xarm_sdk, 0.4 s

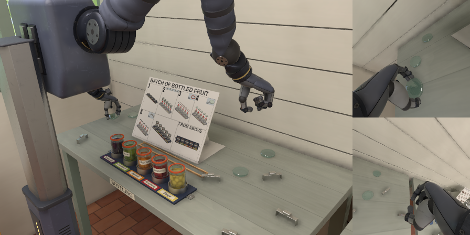R 372 -471 321, 0 0 -100, 91 -42 0, 6, tips 18 32 106, 18 62 108, 6 43 74, -10 40 66, -21 39 59. L 432 440 50, 0 0 -100, -98 -21 0, 54, tips 15 -11 124, 24 -80 126, 6 -80 125, -10 -40 58, -21 -40 53. Base. Camera -391 -964 700, 62 68 -40, 72 -69 -6
right.set_servo_cartesian([372.0, -471.0, 320.5, -179.9, -0.1, 65.4])
right.set_gripper_position(52)
right.move_thumb(17.8, 31.9, 106.2)
right.move_index(17.9, 62.3, 108.3)
right.move_middle(6.3, 43.3, 74.3)
right.move_ring(-9.8, 40.5, 66.3)
right.move_little(-21.1, 39.4, 59.1)
left.set_servo_cartesian([432.0, 440.4, 49.5, 179.9, 0.2, -78.1])
left.set_gripper_position(478)
left.move_thumb(15.0, -11.3, 124.5)
left.move_index(23.7, -80.3, 125.6)
left.move_middle(6.4, -80.2, 125.5)
left.move_ring(-9.8, -40.4, 58.3)
left.move_little(-21.4, -39.9, 52.5)
base.move(0.0, 0.0, 0.0)

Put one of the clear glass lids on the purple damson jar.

right.set_servo_cartesian([371.2, -471.3, 320.7, -179.9, -0.1, 65.4])
right.set_gripper_position(54)
right.move_thumb(17.9, 32.0, 106.2)
right.move_index(18.0, 62.5, 108.2)
right.move_middle(6.3, 43.4, 74.5)
right.move_ring(-9.8, 40.4, 65.6)
right.move_little(-21.8, 39.5, 58.6)
left.set_servo_cartesian([400.5, 386.9, 116.2, 179.8, 0.3, -94.5])
left.set_gripper_position(345)
left.move_thumb(15.6, -22.9, 123.5)
left.move_index(22.9, -74.5, 125.3)
left.move_middle(6.3, -73.5, 124.4)
left.move_ring(-9.8, -41.2, 56.8)
left.move_little(-21.3, -40.7, 51.6)
base.move(0.1, 0.0, 0.0)
